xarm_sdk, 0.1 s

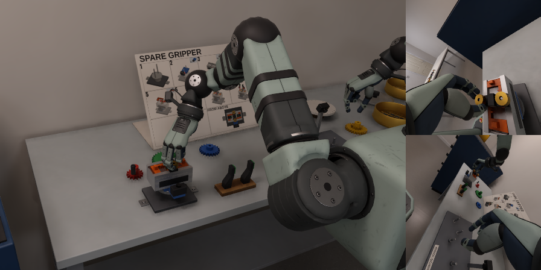R 431 -282 1018, 0 -1 -100, 42 91 -1, 10, tips 12 23 104, 12 56 105, 5 37 62, -8 34 55. L 471 262 948, 0 -1 -100, 61 -80 1, 21, tips 13 -22 104, 20 -56 105, 6 -54 106, -9 -34 55. Base. Camera -292 611 1520, 75 -42 -51, -46 -89 6
right.set_servo_cartesian([430.5, -281.7, 1017.9, -179.6, 0.0, 154.9])
right.set_gripper_position(107)
right.move_thumb(12.4, 23.3, 104.2)
right.move_index(12.4, 55.6, 105.2)
right.move_middle(5.1, 36.6, 61.8)
right.move_ring(-8.5, 33.6, 55.5)
left.set_servo_cartesian([470.8, 262.1, 947.5, 179.5, 0.3, 37.2])
left.set_gripper_position(216)
left.move_thumb(12.7, -21.8, 104.3)
left.move_index(19.7, -55.7, 105.3)
left.move_middle(5.7, -54.2, 105.7)
left.move_ring(-8.7, -33.6, 55.3)
base.move(0.0, 0.0, 0.0)

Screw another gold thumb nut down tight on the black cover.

right.set_servo_cartesian([430.7, -281.7, 1017.9, -179.7, 0.0, 154.9])
right.move_thumb(12.5, 23.1, 104.2)
right.move_index(12.2, 55.3, 105.1)
right.move_middle(5.0, 36.7, 62.1)
right.move_ring(-8.5, 33.6, 55.6)
left.set_servo_cartesian([471.0, 262.0, 947.2, 179.6, 0.3, 33.7])
left.set_gripper_position(148)
left.move_thumb(12.7, -22.8, 104.3)
left.move_index(19.7, -50.7, 105.3)
left.move_middle(5.7, -48.2, 104.7)
left.move_ring(-8.8, -33.6, 55.4)
base.move(0.0, -0.1, 0.0)
